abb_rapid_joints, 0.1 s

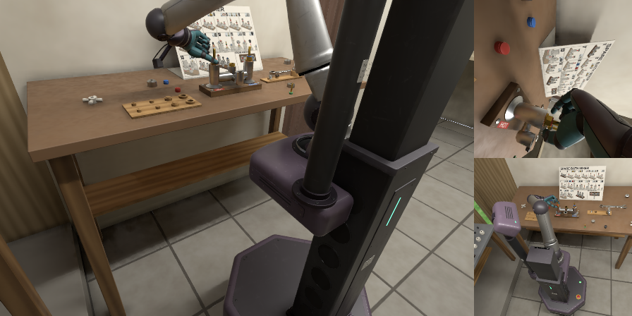R joints -24 28 11 90 -70 89 49, 524 56 955, -24 -83 -50, 96 -28 0, 21, tips 15 22 125, 15 71 125, 6 43 74, -10 40 66, -21 39 60. Torso joints 511. Base. Camera -298 524 1151, 69 -50 -53, -56 -83 5
MoveAbsJ [-24.0,28.2,10.9,89.8,-69.8,88.8,48.7], vmax, fine, tool0;
g_MoveTo 20.6;
Set_thumb [14.9,21.7,124.6];
Set_index [14.8,71.3,125.3];
Set_middle [6.5,43.3,73.7];
Set_ring [-9.7,40.2,66.2];
Set_little [-21.4,39.1,59.5];
Set_torso [511.5];
Set_base [0.0,0.0,0.0];

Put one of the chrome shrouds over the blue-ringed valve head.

MoveAbsJ [-24.4,28.5,11.0,88.8,-69.7,89.5,48.3], vmax, fine, tool0;
g_MoveTo 20.4;
Set_thumb [15.1,21.9,124.6];
Set_index [14.6,71.1,125.2];
Set_middle [6.4,43.8,73.6];
Set_ring [-9.8,40.3,66.3];
Set_little [-20.8,39.0,59.0];
Set_base [0.0,0.1,0.0];
